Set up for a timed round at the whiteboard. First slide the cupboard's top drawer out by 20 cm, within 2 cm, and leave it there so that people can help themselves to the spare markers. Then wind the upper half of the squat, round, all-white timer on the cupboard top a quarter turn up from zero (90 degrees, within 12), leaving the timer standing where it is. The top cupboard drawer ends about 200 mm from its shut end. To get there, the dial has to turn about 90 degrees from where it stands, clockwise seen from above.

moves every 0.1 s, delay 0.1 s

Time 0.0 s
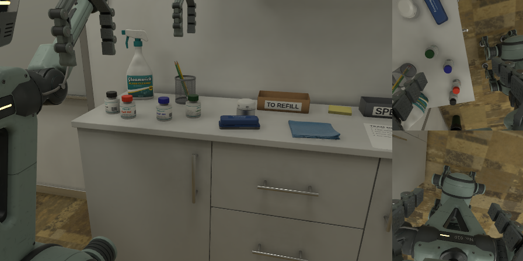C521 R456522392500600500474500403116e446499317 L495518486500600500474500403116e423492516

hold
R504506499501500499500e498501494
R509514499504501498496e494501485
R516523498507502496500e489501477
R522531497508502495488e491508473
R526536499510502494500e499520474
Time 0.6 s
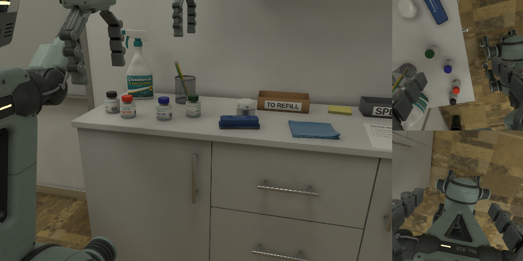C521 R460528392504600506473507404116e443500311 L495518486500600500474500403116e423492516

R529539502511503493480e504528476
R530540505511503493500e505531479
R531540507512503493491e505532482
R532539509512503493500
R533539511511503493489
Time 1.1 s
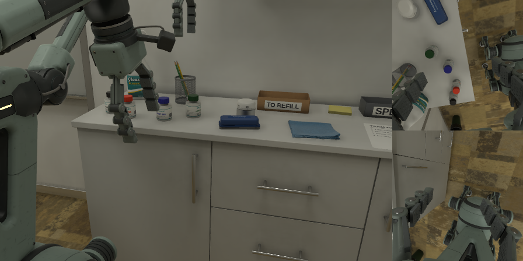C521 R476550393517595525470529409090e445514299 L495518486500600500474500403116e423492516

R533538513511503493500
R532536515512503493489
R532535517512503492500
R532535518511504492488
R532535519511504493500
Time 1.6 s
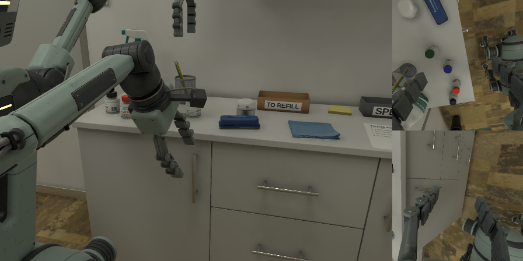C521 R496573402532583545471554421070e448533295 L495518486500600500474500403116e423492516

R532534519512503493489
R532534521512503492500
R532534522512503492489e505534508
R532533523512503493500
R532530523512503493489
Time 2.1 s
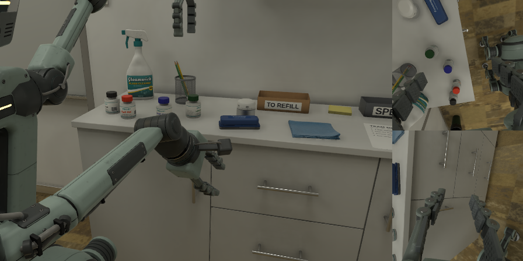C521 R514592413545567559476573436046e452551298 L495518486500600500474500403116e423492516

R532529524512504493500
R532529526511504492495
R533528527511504492500
R533526527512504493500
R531523527511503493500
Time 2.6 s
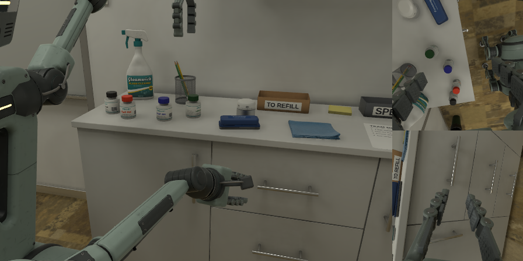C521 R532608427557546568483587454036e454573310 L495518486500600500474500403116e423492516

R529519527510503493500
R525515525509503494500
R521511521507503496500
R517507516506502497500
R513505513505502497500
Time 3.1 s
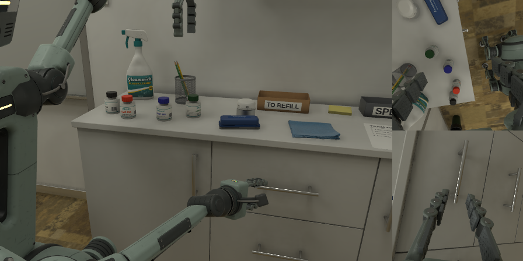C521 R546617441563529572491595470036e454588329 L495518486500600500474500403116e423492516

R508504508
R504501503
hold
hold
R502501502
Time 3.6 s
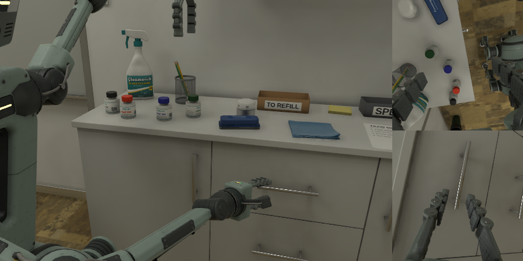C521 R549618443565525572493596473036e454591335 L495518486500600500474500403116e423492516

R508504510
R514509518500500500496
R517512522
R517512521500501500486
R513508515
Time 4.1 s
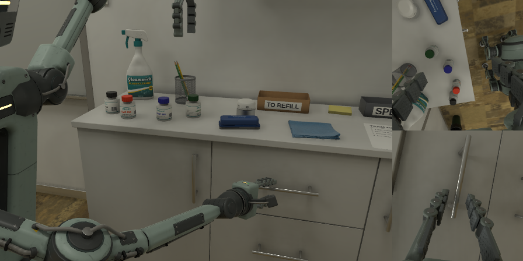C521 R554622450564525572493596474036e457586346 L495518486500600500474500403116e423492516

R508504509
R505502504
hold
R500500500500500500500
R500500500500500500478
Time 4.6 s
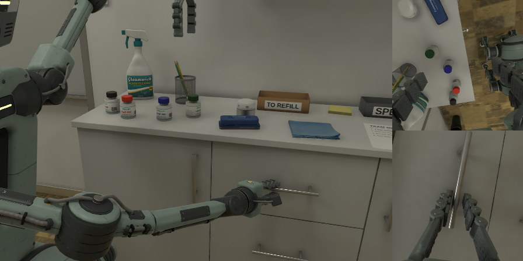C521 R558624455565525572492596474022e459581357 L495518486500600500474500403116e423492516

hold
hold
hold
hold
hold
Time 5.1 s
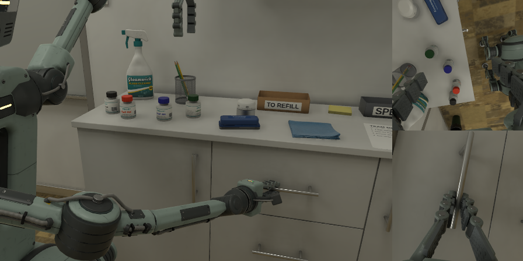C521 R559623455565524572493596474011e459580357 L495518486500600500474500403116e423492516

R499503498
R498503492
R496504485
R494504474
R491504466
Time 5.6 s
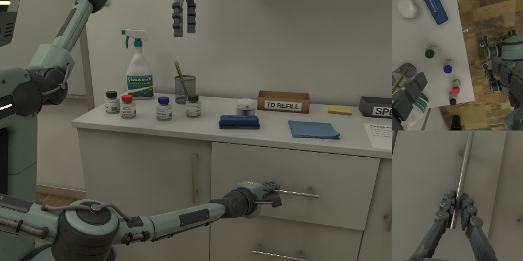C521 R558623453565524572493596474011e459582353 L495519486500600500474500403116e423492516

R490503458
R489503455
R488503453
R488503453
R488503454
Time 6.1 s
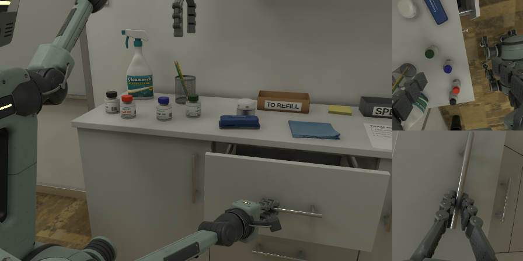C521 R551623428565524572493596474011e454588327 L495518486500600500474500403116e423492516

R489503458
R490503465
R492504472
R494504480
R495504487499500500525
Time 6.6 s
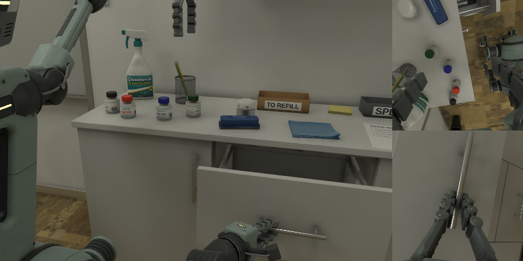C521 R546623410565524572493596474011e448584308 L495518486500600500474500403116e423492516

R497504493
hold
R498504498
R499502499500500500500
hold
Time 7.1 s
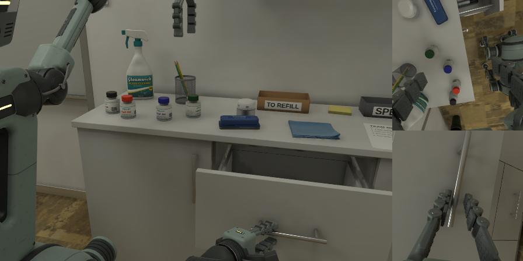C521 R545624406565525572493596473033e447584305 L495518486500600500474500403116e423492516

hold
hold
R497499495 L510502505e503495495
R493498489500500500504 L521505511e507490489
R488496482 L531508515e516493489
R484493478500500500540 L538511519500500500495e524498490
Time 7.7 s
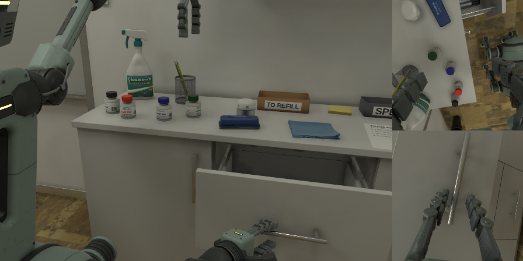C521 R544624404565525572493596473036e445584302 L498519488500600500474500403116e425490514

R483494474500500500540 L543515522
R482496474500500500540 L545518523501500499491
R484496478500499500540 L544521523
R488496484500499500540 L542525523501500499492
R492497489501500500538 L540530521
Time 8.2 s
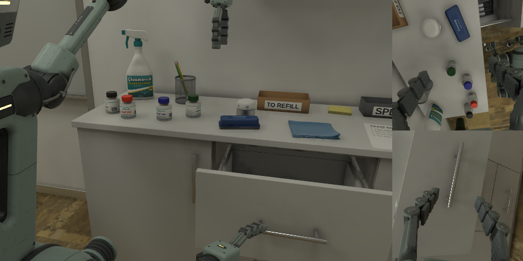C521 R534621390565525572493596473078e436581289 L523528500499600500474499403107e442491507

R495498493 L538534519500500498497
R498499497 L531535516
L523535513501500499496
R500500500 L516531508501500499500
L511527505
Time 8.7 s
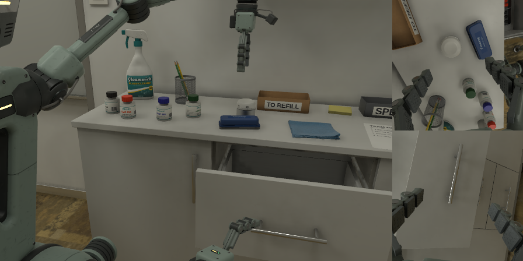C521 R532620387565524572493596474116e433580286 L541546510499600500474499403097e458500503

L506521504
L504516502
L502508500
L500503500
hold
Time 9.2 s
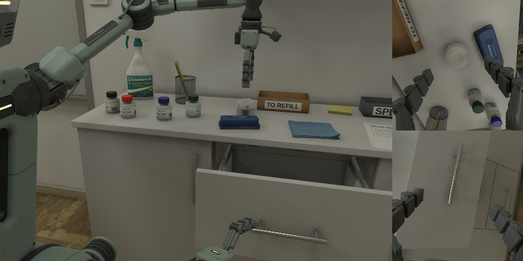C521 R532620387565524572493596474116e433580286 L545557511500600500474500403097e460504504

hold
L500512501
L501524502500500500492
L501531502e499507506
L501530500500500500460e499506505
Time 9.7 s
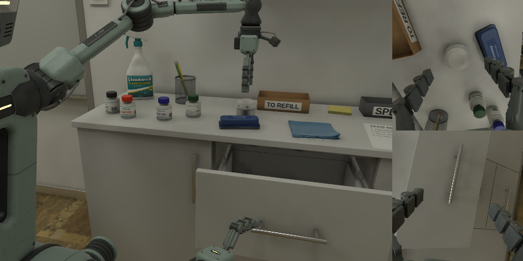C521 R532620387565524572493596474116e433580286 L545562512500600500474500403096e460506506

L500523500500500500460
L500516501500500500460
L501508500500500499460
L500504500500500500460
L500504500500500500490
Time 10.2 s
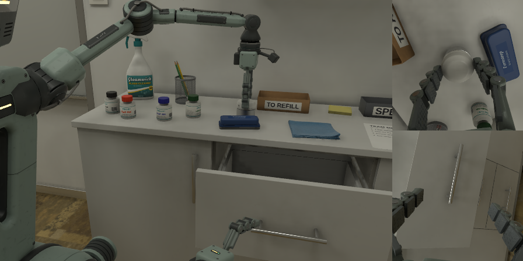C521 R532619387565524572493596474116e433580286 L545572512500600500474500403061e460508508

L500504500500500500490
L500504500500500500490
hold
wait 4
L500505500
L500506500500502501500
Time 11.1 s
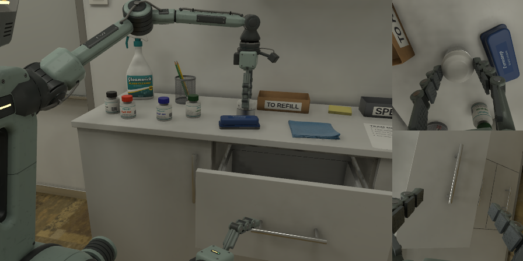C521 R532620387565524572493596474116e433580286 L545572512501600500474500403061e460508508

L500507500500512501500
L500506500500525500500
L500506500500537500500
L500506500500546501500
L500506500500550501500
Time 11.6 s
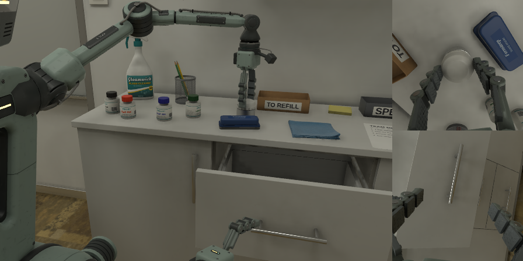C521 R532620387565524572493596474116e433580286 L545572512501600500442500418061e459510509

L501507500500552500500
L501507500500552500500
L501507501500549500500
L501507501500540500500
L501507501500530500531
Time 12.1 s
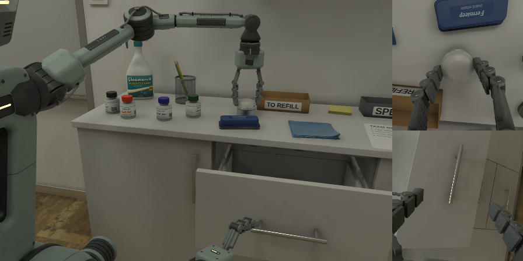C521 R532619387565524572493596474116e433580286 L545572512500600500400500501061e460513511

L501506501500517500500
L501505500500506500500
L501502500
hold
hold
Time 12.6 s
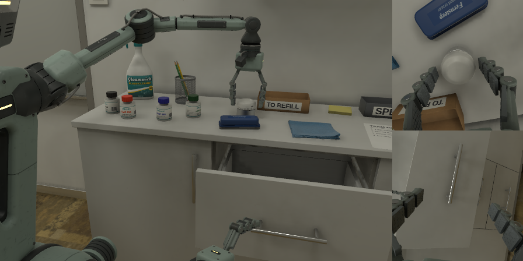C521 R532620387565524572493596474116e433580286 L545574512500600500404500529085e460514511

hold
hold
hold
L500493500500500500504
L500484500500500500510
L500474500
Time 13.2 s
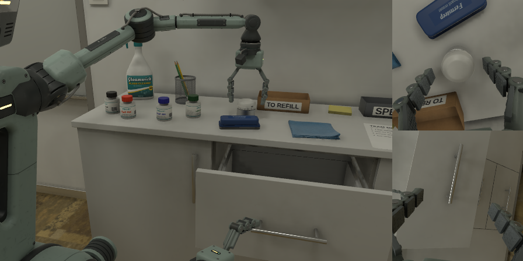C521 R532620387565524572493596474116e433580286 L545571512500600500404500529092e460514511

L498467500500500500524e500486491
L493464497
L488465494
L486474493
L487485493
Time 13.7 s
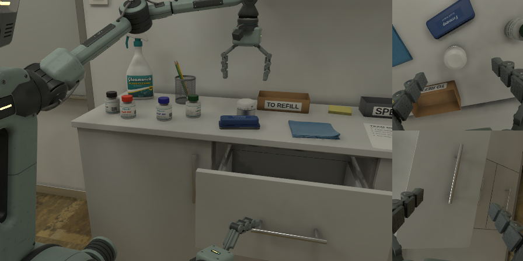C521 R532620387565524572493596474116e433580286 L542553510501600500404501529116e458507509

L492493496
hold
hold
hold
hold
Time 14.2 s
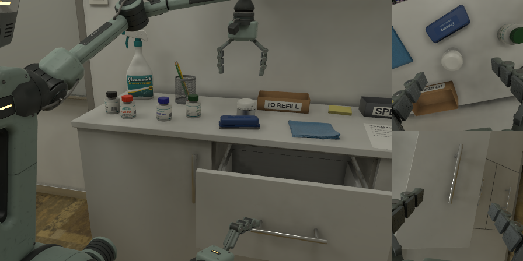C521 R532620387565524572493596474116e433580286 L539550509500600500404500529116e455505510

hold
hold
hold
hold
hold
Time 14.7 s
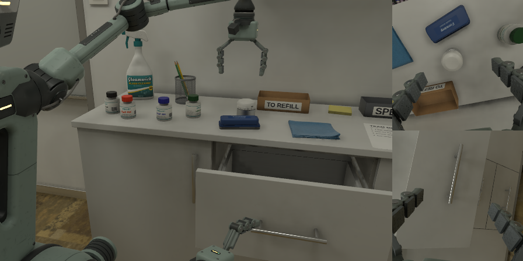C521 R532620387565524572493596474116e433580286 L539550509500600500404500529116e455505510

hold
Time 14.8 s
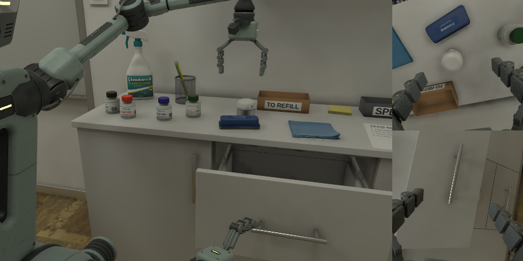C521 R532620387565524572493596474116e433580286 L539550509500600500404500529116e455505510

hold
hold
hold
hold
hold
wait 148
done
